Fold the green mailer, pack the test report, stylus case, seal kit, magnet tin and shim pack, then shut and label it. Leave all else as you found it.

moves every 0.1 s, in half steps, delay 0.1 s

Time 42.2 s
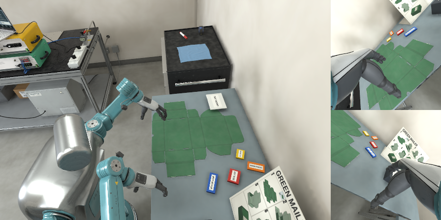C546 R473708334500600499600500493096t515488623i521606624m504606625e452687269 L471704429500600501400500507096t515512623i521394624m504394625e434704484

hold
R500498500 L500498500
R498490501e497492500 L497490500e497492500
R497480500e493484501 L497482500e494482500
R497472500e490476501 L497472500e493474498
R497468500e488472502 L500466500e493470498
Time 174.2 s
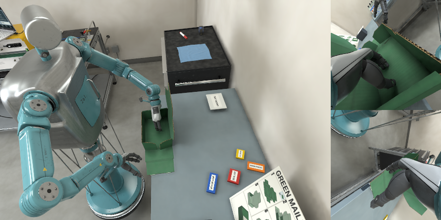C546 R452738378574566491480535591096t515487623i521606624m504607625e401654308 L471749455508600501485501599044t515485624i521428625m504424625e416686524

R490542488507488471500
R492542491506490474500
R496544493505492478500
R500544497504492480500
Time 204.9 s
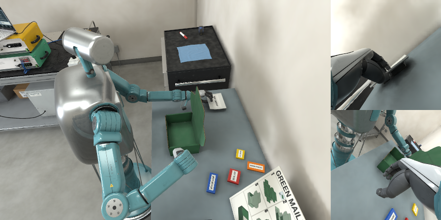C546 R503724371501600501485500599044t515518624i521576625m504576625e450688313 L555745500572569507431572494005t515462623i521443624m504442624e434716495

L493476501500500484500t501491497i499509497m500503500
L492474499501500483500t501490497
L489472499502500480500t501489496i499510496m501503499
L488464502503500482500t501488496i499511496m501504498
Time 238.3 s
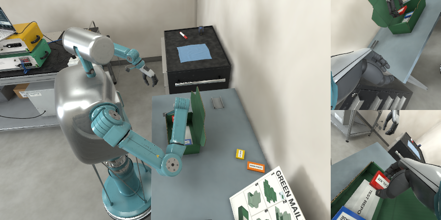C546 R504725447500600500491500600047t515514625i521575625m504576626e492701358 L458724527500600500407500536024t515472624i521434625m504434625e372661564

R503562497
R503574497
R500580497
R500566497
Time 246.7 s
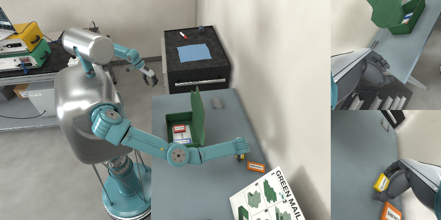C546 R582749401517598495532500595067t515505625i521587625m505586625e501691365 L458724526500600500407500536024t515472624i521434625m504434625e372661564

Rt500503500i500495500m500495500
Rt500503500i500495500m500495500
Rt500504500i500495500m499495500
Ri500495500m499495500
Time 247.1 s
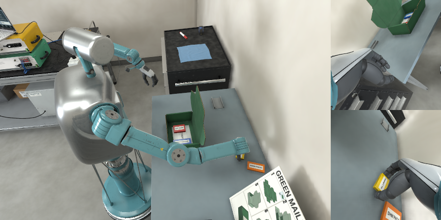C546 R582749401517598495532500595057t515509625i521580625m505580625e501691365 L458724526500600500407500536024t515472624i521434625m504434625e372661564

Rt500504500i500495500m500495500
Rt500499500i500498500m500501500
Rt500506500i500497500m500499500
Rt501513499i500494499m500497499
Rt501517498i500490498m500495499
hold
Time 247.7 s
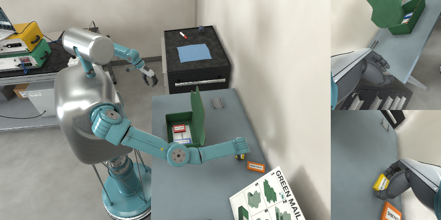C546 R582749401517598495532500595051t515511625i521577625m504577625e501691365 L458724526500600500407500536024t515472624i521434625m504434625e372661564

Rt501517498i500488498m500493499
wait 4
Re498506510
hold
R500502500e497512515
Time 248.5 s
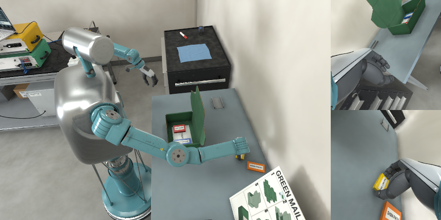C546 R582749401517598495532500595050t515512625i521576625m504577625e501691365 L458724526500600500407500536024t515472624i521434625m504434625e372661564

R502494499e498512513
R501480502
R500458500
R497434500
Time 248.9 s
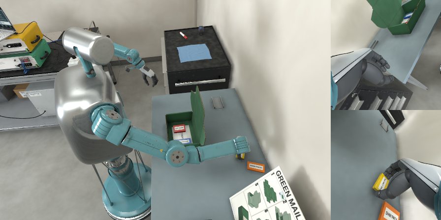C546 R582746401517598495532500595050t515512625i521576625m504577625e500693367 L458724526500600500407500536024t515472624i521434625m504434625e372661564

R497422500
R501416502
R497426497500498500500
R488446492
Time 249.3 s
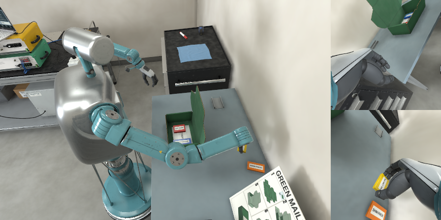C546 R582730401517598494532500595050t515512625i521576625m504577625e501690363 L458724526500600500407500536024t515472624i521434625m504434625e372661564

R473466481500498500500
R456474469501496502500
R440476457501494502500
R426474447501494502500
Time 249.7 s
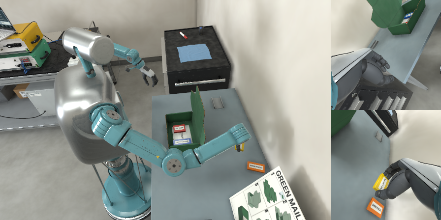C546 R573722394517598495529500596050t515512625i521576625m504577625e496692352 L458724526500600500407500536024t515472624i521434625m504434625e372661564

R415476441500492500500
R406480436500492500500
R400486435501490502500
R400486438500490503500
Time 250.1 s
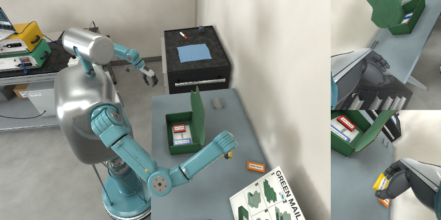C546 R554717381518598496524499597050t515512625i522576625m504577625e482693333 L458724526500600500407500536024t515472624i521434625m504434625e372661564

R404488443500490503500e422490430
R410490450500490503500e425500448
R422494461501490502500
R434496475501492502500
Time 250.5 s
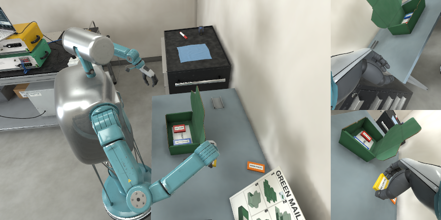C546 R537715372518598497518500598050t515512625i522576625m504577625e469692322 L458724526500600500407500536024t515472624i521434625m504434625e372661564

R443500491500492503500
R450502506500492503500
R456504516498494501500
R460502524500494500500
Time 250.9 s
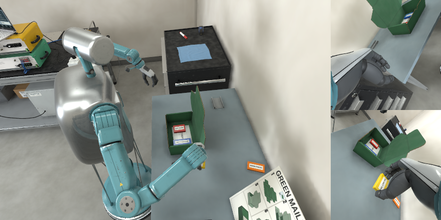C546 R526715371518598498512499599050t515512625i522576625m504577625e460695320 L458724526500600500407500536024t515472624i521434625m504434625e372661564

R460502534501492502500
R463502542501492502500
R465502551500492500500
R465502561500492500500
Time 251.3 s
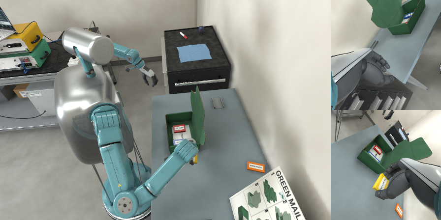C546 R517716379518598499507500600050t515512625i522576625m504577625e457698320 L458724526500600500407500536024t515472624i521434625m504434625e372661564

R466502568500494500500
R470504576501494502500
R472508581501492502500
R476510592500492500500e550512534
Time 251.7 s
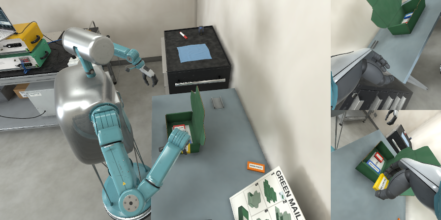C546 R510717396518598500501500600050t515512625i522576625m504576625e463697323 L458724526500600500407500536024t515472624i521434625m504434625e372661564

R478512600502492499500e555526553
R481510611503494500500e561538574
R483512619503494500500e560546596
R487516627503492500500e555548614
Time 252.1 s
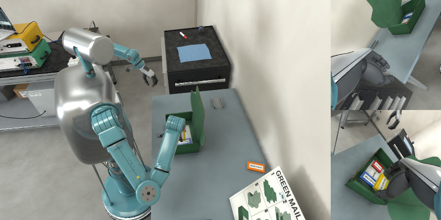C546 R506719415518598500497500600050t515512625i522576625m504576625e472702332 L458724526500600500407500536024t515472624i521434625m504434625e372661564

R489518633500492500500e547544626
R490518640500492500500
R492520617502494499500
R496532564
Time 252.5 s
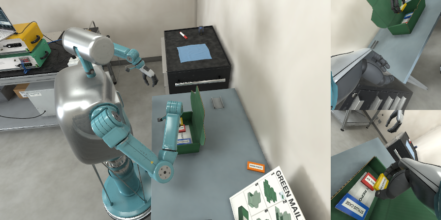C546 R503723446518598501491501600050t515512625i522576625m504576625e484712363 L458724527500600500407500536024t515472624i521434625m504434625e372661564

R500544516
R500552497
R500558497
R502562499
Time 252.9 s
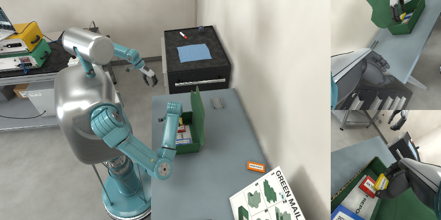C546 R503734448518598502491500600050t515512625i522576625m504576625e480715362 L458724526500600500407500536024t515472624i521434625m504434625e372661564

R502558499
R502546499
R500530500
hold
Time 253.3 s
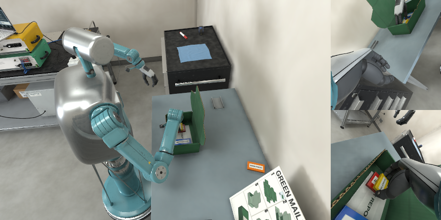C546 R504743448518598502491500600050t515512625i522576625m504576625e476717360 L458724526500600500407500536024t515472624i521434625m504434625e372661564

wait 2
Rt500509499i499494499m501496499
Rt500501500i500499500m500499500
Rt500499500i500501500m500501500
Rt500499500i500502500m500502500
Rt500499500i500502500m500503500
Rt500498500i500503500m500503500
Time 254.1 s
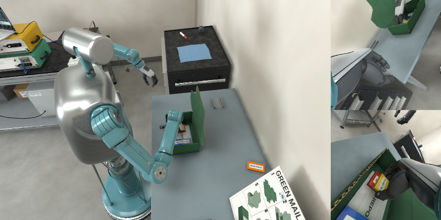C546 R504744448518598502491499600054t515509624i521578625m504577625e476717360 L458724526500600500407500536024t515472624i521434625m504434625e372661564

Rt500495500i500508500m500510500
Rt500497500m500511500
Rt500499500m500510500
Rt500502500
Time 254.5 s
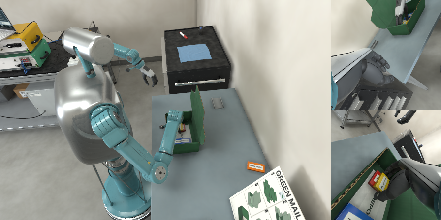C546 R504744448518598502491500600066t515506625i521586625m504587625e476717360 L458724526500600500407500536024t515472624i521434625m504434625e372661564

hold
Rt500501500
Rm501500500
R501496502m501499499
R501486502m501498499
R498466501m500498500
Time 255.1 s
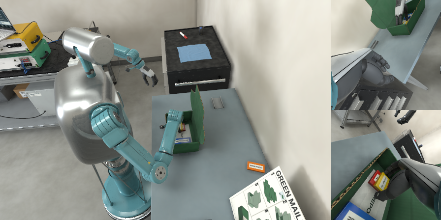C546 R504744448518598502491500600066t515507624i521586625m504590625e476717360 L458724526500600500407500536024t515472624i521434625m504434625e372661564

R498442501
R500412500m499498501
R502414493e532480520
R503450485500502503500
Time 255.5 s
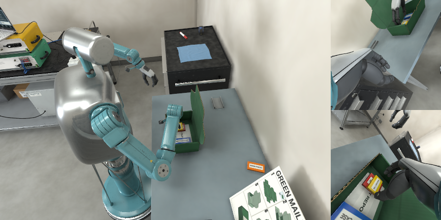C546 R504732448518598502491500600065t515507624i521586625m504587625e481714362 L458724526500600500407500536024t515472624i521434625m504434625e372661564

R506486466500504503500
R512500443501508504500
R518502419501512504500
R520502399501516507500
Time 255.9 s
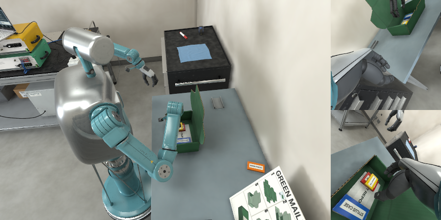C546 R505725441516599502494499600064t515507624i521586625m504586626e481712358 L458724526500600500407500536024t515472624i521434625m504434625e372661564

R525502384499518508500
R533502372501520510500e449460394
R536500367502524509500e440454399
R537500364502526509500e436452410
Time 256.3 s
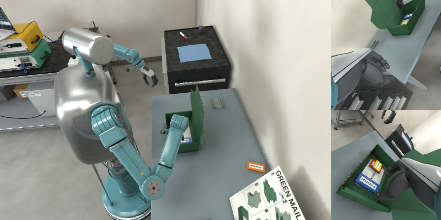C546 R510726417511599501507498600064t515507624i521586625m504586626e473705336 L458724526500600500407500536024t515472624i521434625m504434625e372661564

R536498367499528508500e439458431
R539498373499528508500e444474453
R542500383499530508500
R545504396498530507500
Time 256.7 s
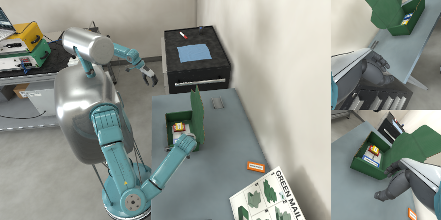C546 R518725389505600501526497596064t515507624i521586625m504586626e460697321 L458724526500600500407500536024t515472624i521434625m504434625e372661564

R549506416498532504500
R549506443498532504500
R550506466498532504500
R554504483498530501500
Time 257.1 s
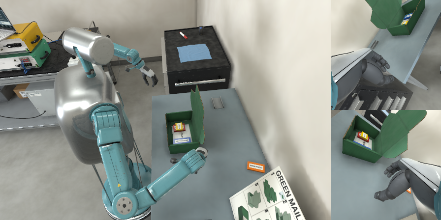C546 R527726371501600501547499588064t515507624i521586625m504586626e456696319 L458724526500600500407500536024t515472624i521434625m504434625e372661564

R557504493499532498500
R560504496499534498500
R562504499500538500500
R568506500500538500500
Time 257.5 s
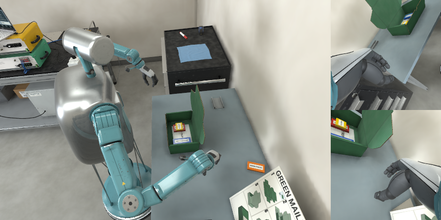C546 R539727369500600500567500575064t515507624i521586625m504586626e462695320 L458724526500600500407500536024t515472624i521434625m504434625e372661564

R572508502499540498500
R575510505499542498500
R576512509500544500500
R580512511500546500500
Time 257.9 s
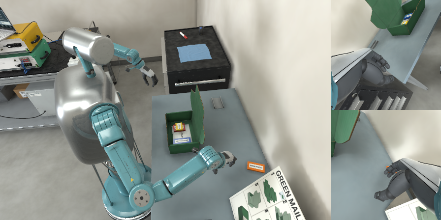C546 R554728369500600500585501552064t515507624i521586625m504586626e471696326 L458724526500600500407500536024t515472624i521434625m504434625e372661564

R584510515500548497500
R586510521500550497500
R587514526499550498500
R590516531499552498500
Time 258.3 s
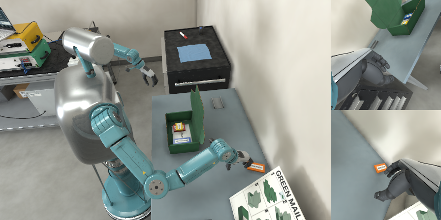C546 R571731372499600500598501520064t515507624i521586625m504586626e483699339 L458724526500600500407500536024t515472624i521434625m504434625e372661564

R589514537499552498500
R586510540497550497500
R569508535497540497500
R542506525497524497500
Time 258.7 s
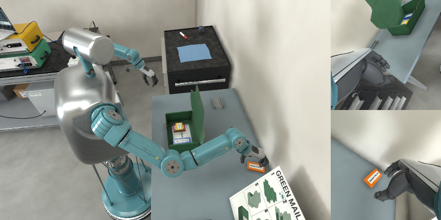C546 R589734378499600500598501482064t515507624i521586625m504586626e498695361 L458724526500600500407500536024t515472624i521434625m504434625e372661564

R520504512500510497500
R507502505
hold
hold
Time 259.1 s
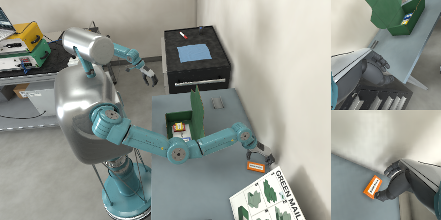C546 R595734381500600500596500471064t515507624i521586625m504586626e502691369 L458724526500600500407500536024t515472624i521434625m504434625e372661564

hold
R504510502t500495500i500505500m500505500
R507522502t500489500i500511500m500511500
R505536503t500485500i500512501m500515500
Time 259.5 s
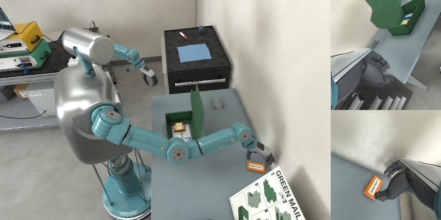C546 R596735382501600500596499471066t515506625i521588625m504587626e502691370 L458724526500600500407500536024t515472624i521434625m504434625e372661564

R501546502t500487499i500512500m500513500
R500550500
R500546500
R501534502
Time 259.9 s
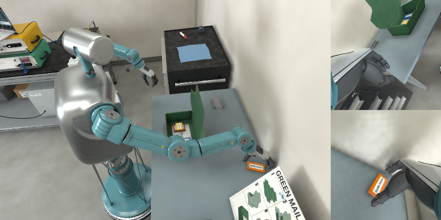C546 R596745382500600500596500471096t515490624i522602625m504604626e502691374 L458724526500600500407500536024t515472624i521434625m504434625e372661564

R501524502
R503512500
hold
R500500500
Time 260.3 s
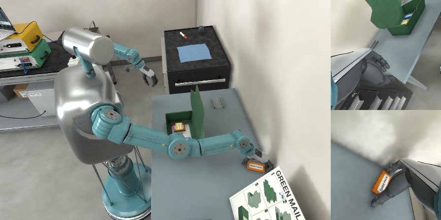C546 R597749382501600500596500472096t515489623i522602625m504604626e503690375 L458724526500600500407500536024t515472624i521434625m504434625e372661564

hold
hold
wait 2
Rt500507501i500497500m500496500
Ri500497500
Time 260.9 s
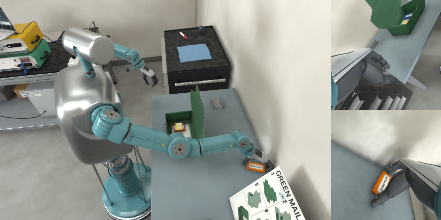C546 R597749382501600500596499472096t515489623i522602625m504604626e503691375 L458724526500600500407500536024t515472624i521434625m504434625e372661564

Rt500506500
Rt500504500m500496500
Rt500505500i500504498
Rt500505500i500505498m500496499
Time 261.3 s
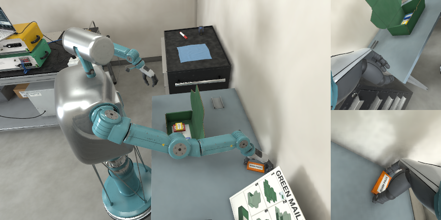C546 R597749382501600500596499472084t515498624i521595627m504599626e503691375 L458724526500600500407500536024t515472624i521434625m504434625e372661564

Rt500505500i500509498m500496500
Rt500505500m500495500
Rt500499500m500495500
Rt500504501i500501500m500499500
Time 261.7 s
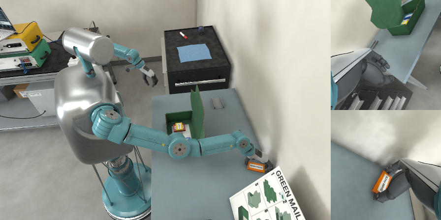C546 R597749382501600500596499472081t515503624i521601626m504595625e503691375 L458724526500600500407500536024t515472624i521434625m504434625e372661564

Rt500511500i500496501m500498500
Rt500518500i500492502m500496500
Ri500492502m500494500
Rt500517499i500491502m501489500
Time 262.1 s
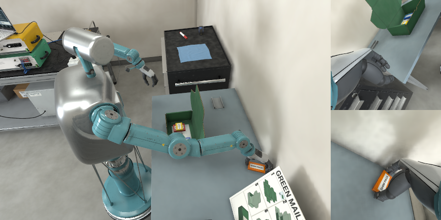C546 R597749382501600500596499472076t516507625i521598627m504597625e503691375 L458724526500600500407500536024t515472624i521434625m504434625e372661564

Rt500518499
Rt500519499i499490502m501488500
hold
hold
hold
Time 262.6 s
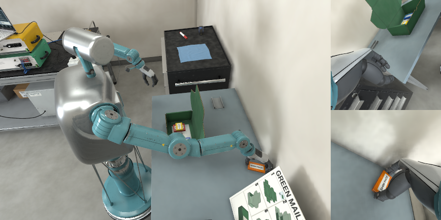C546 R597749382501600500596499472075t515506625i521596627m504596625e503691375 L458724526500600500407500536024t515472624i521434625m504434625e372661564

R499480498
R500454500
R500418500
R498396501
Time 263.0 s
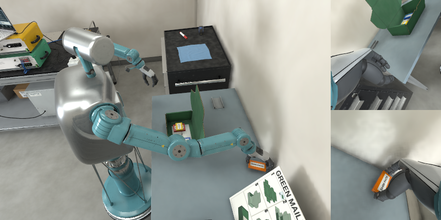C546 R597743382501600500596499471075t515506625i521596627m504595625e502691373 L458724526500600500407500536024t515472624i521434625m504434625e372661564

R497414500
R489448499498496501500
R468480493498488501500
R443496485500478500500
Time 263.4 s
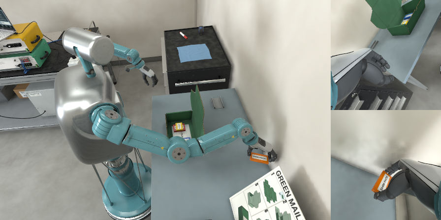C546 R595727382501600499596499474075t515506625i521596627m504595625e503690369 L458724526500600500407500536024t515472624i521434625m504434625e372661564

R417500479501466502500t500520498i500492501
R398500476501458502500
R381500475501450502500
R369502475501446502500
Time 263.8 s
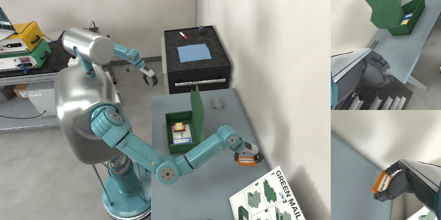C546 R577727378501600500600499499075t515505624i521595627m504595626e491700352 L458724526500600500407500536024t515472624i521434625m504434625e372661564

R363502475500442503500
R363502478500438503500t501522499i500495501m500491499
R367498482501438502500
R376496487501440502500
